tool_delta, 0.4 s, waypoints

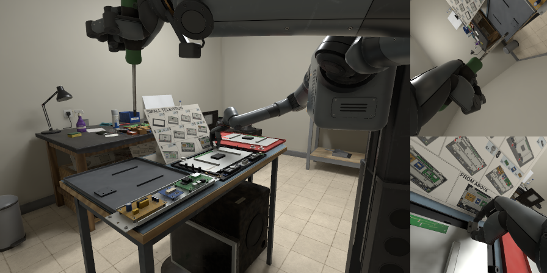R 56 338 1275, -4 100 1, -61 -4 79, 10, tips 17 26 124, 25 62 125, 6 44 69, -13 41 61. L -189 -83 390, -98 12 -12, 11 -13 -99, 0, tips 23 -35 94, 25 -44 66, 6 -38 65, -13 -38 60. Base. Camera 370, 0 22 98, 100 1 0

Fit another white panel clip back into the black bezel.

R500501497500500500490t502504499i500495499m500500502r500500502 L500499500500500500500t500499500i500499498m500501494r500500500
